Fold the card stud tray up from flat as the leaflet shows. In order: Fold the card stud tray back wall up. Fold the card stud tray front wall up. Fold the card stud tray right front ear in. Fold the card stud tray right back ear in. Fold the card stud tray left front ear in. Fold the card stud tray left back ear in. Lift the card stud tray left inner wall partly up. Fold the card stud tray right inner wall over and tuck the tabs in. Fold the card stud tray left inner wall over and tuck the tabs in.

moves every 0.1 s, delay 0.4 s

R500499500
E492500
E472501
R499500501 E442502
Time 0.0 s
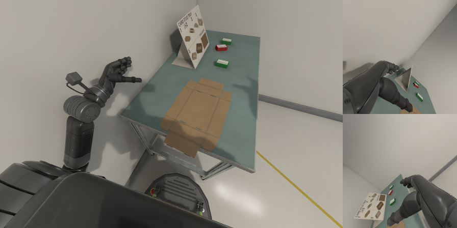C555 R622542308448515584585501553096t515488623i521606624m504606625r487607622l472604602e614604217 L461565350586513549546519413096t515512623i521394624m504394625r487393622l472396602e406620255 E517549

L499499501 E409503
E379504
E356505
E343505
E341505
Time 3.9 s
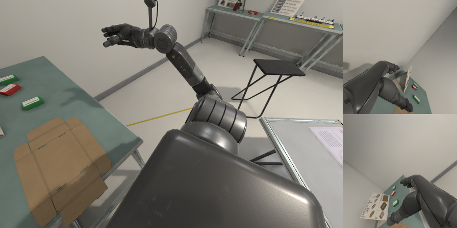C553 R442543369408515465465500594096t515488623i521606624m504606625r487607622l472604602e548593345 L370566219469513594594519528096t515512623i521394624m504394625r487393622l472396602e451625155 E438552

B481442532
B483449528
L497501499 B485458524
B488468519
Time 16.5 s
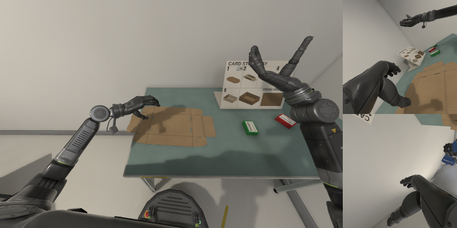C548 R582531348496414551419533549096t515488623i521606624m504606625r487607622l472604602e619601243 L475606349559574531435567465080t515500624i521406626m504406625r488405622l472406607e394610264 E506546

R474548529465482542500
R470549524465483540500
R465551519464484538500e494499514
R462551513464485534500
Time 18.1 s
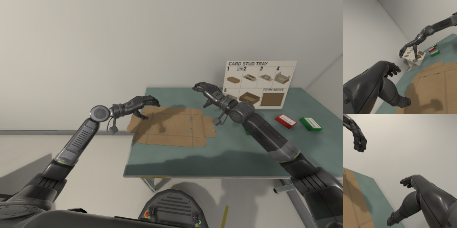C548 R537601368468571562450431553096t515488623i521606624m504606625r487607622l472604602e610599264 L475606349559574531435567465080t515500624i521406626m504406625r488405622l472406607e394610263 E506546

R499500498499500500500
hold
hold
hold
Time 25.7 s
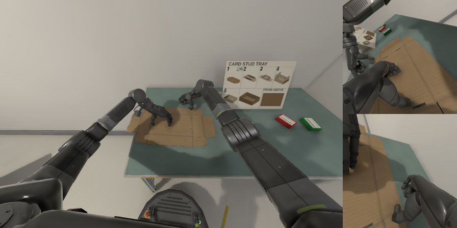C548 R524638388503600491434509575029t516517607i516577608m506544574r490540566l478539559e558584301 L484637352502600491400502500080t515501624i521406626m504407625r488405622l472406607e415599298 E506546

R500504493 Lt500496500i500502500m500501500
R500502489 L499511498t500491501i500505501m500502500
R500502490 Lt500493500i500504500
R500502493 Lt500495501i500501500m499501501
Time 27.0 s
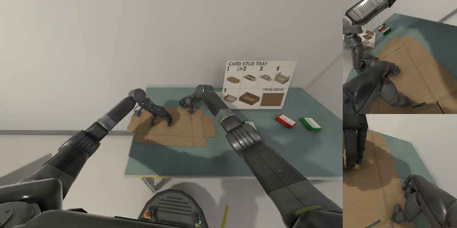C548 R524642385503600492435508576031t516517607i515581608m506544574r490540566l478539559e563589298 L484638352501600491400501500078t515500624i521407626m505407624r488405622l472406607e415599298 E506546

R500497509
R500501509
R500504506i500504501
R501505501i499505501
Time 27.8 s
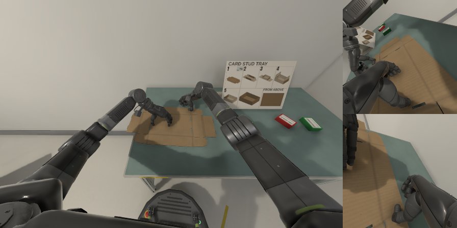C548 R524641389503600491434509575027t516517607i517574607m506544574r490540566l478539559e557582302 L484638352501600491400501500079t515500624i521406626m504406624r488405622l472406607e415599298 E506546

R500499493
R500496496
R500492497
R499488497
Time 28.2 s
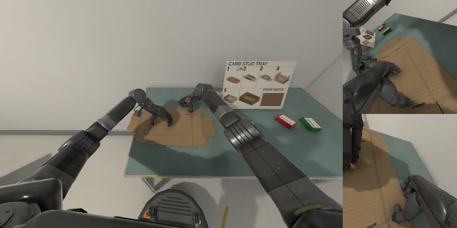C548 R524642386503600492434508575029t516517607i516577607m506544574r490540566l478539559e561585301 L484638352501600491400501500079t515500624i521406626m504406623r488405622l472406607e415599298 E506546

R499484496
R499482494i501497499
R498480491i501496499
R498478487i501494498
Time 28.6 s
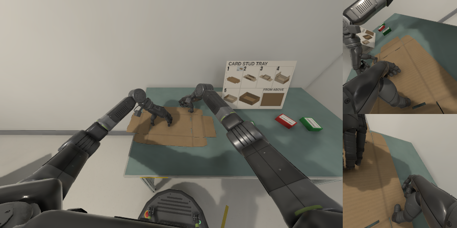C548 R524641385503600491434509575030t516517607i516579608m506544574r490540566l478539559e564587299 L484638352501600491400501500079t515501624i521406626m505407623r488405622l472406607e415599298 E506546

R497477482
R497479477i501493498
R497484473i502492497
R497491470
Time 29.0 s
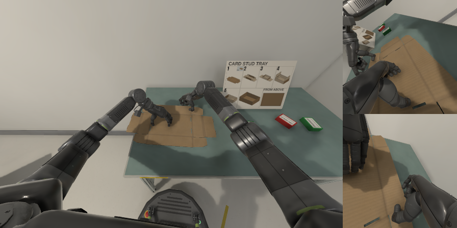C548 R524635382504600491435509575031t516517607i515581609m506544574r490540566l478539559e567587298 L484638351501600491400501500079t515501624i521406626m505407623r488405622l472406607e415599297 E506546

R497497469i502492498
R498504469
R499509472i501494499
R499512476
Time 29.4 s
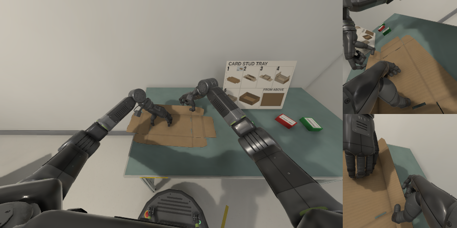C548 R524628376503600492435508575030t516517607i516580608m506544574r490540566l478539559e575591295 L484638351501600491400501500079t515501624i521406626m505407623r488405622l472406607e415599297 E506546

R499512481
R500508488i500496500
Ri500497500
hold
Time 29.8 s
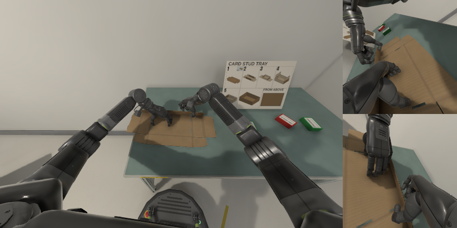C548 R523629364503600492434508575028t516517607i517576606m506544574r490540566l478539559e581597290 L484638352501600491400501500079t515500624i521406626m505406623r488405622l472406607e415599298 E506546

Ri500497500
hold
R501494504t499494506i499503508 L498511498
R502484512t499493509i499507513 L498513498
R501472511i499508512e499482513
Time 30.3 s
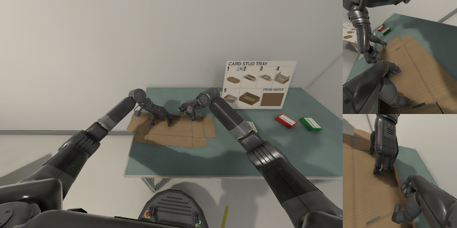C548 R522631360503600492434508575028t516517607i516576607m506544574r490540566l478539559e583599287 L484638352501600491400501500079t515500624i521406626m504406623r488405622l473406607e415599298 E506546

R499465502500500501500i501506506
R497464491505500504500t500499502
R495469485510500507500t500499501i501500500 L497513498
R494477483514500510500t500499501i500499498
R492482484515500511500i499499497
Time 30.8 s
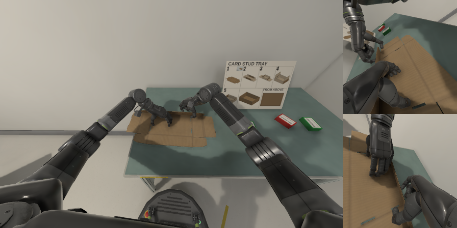C548 R523626363503600491434508575039t515510615i514584619m506544574r490540566l478539559e582596290 L484638352501600491400501500079t515501624i521406626m505407623r488405622l472406607e415599298 E506546

R492490481514500512500
R492495475513499513500
R493504464512499513500
R494510456509498513500
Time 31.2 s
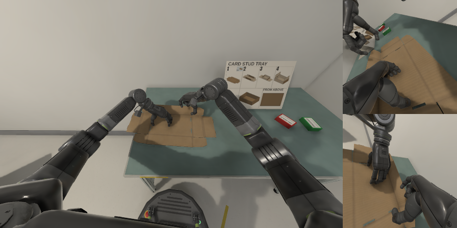C548 R521614360497600500434498575041t515509617i516586621m506544574r490540566l478539559e587597287 L484638352501600491400501500079t515501624i521406626m505407623r488405622l472406607e415599298 E506546

R494516450507498513500
R495517449506498513500
R494519448506498512500
R495521451506497512500
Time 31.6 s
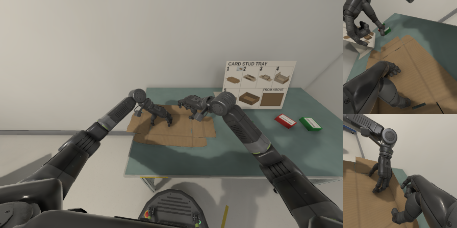C548 R517611350478595521437470571041t515509617i515585618m506544574r490540566l478539559e594606274 L484638352501600491400501500079t515501624i521406626m505407623r488405622l472406607e415599298 E506546

R495530463504498510500
R497541480502499506500
R498541495501499503500
R499530503
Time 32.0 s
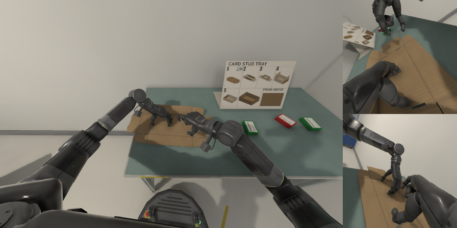C548 R514617330462588529442452566041t515509617i515585618m506544574r490540566l478539559e600616251 L484638352501600491400501500079t515501624i521406626m505407623r488405622l472406607e415599298 E506546

R500516506
R500509507
R500504508
R500502510
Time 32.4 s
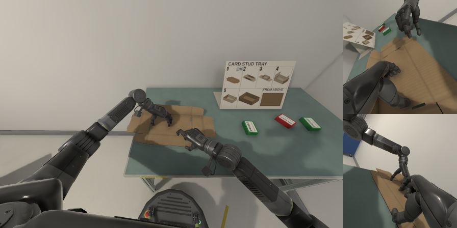C548 R513628320453582532445444563041t515509617i515585618m506544574r490540566l478539559e603618236 L484638352501600492400501500079t514501624i521406626m504407623r488405622l472406607e415599299 E506546

R501501509
Rt499499500
R500501503
hold
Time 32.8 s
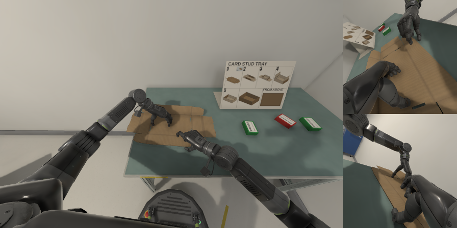C548 R513635322452582533445444562041t515509617i515585618m506544574r490540566l478539559e603618237 L484638352501600492400501500079t514501624i521406626m504407623r488405622l472406607e415599298 E506546

Rt497499500
R500500502
R500498502
R500496503t496499500
R500494503
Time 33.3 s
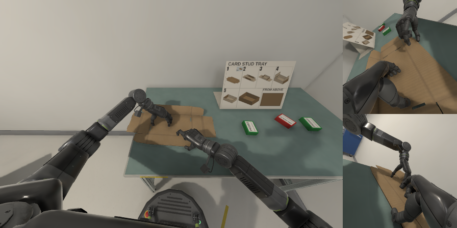C548 R513635323452582532445444562041t517508617i515585618m506544574r490540566l478539559e603617238 L484638352501600492400501500079t514501624i521406626m504407623r488405622l472406607e415599299 E506546

R500494501
R500495497t497502499
R499498494t497503499
R498502493t501501500
R499506496t502500500
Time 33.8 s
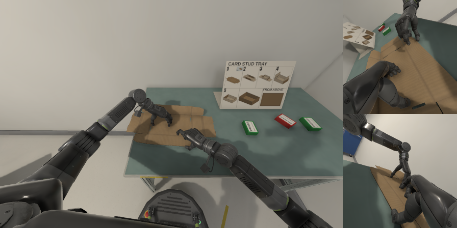C548 R513634323453582532446444562043t515506617i515585618m506544574r490540566l478539559e603617238 L484638352501600492400501500079t514501624i521406626m504407623r488405622l472406607e415599298 E506546

R499507500
R500506503
R500503505
R500501507
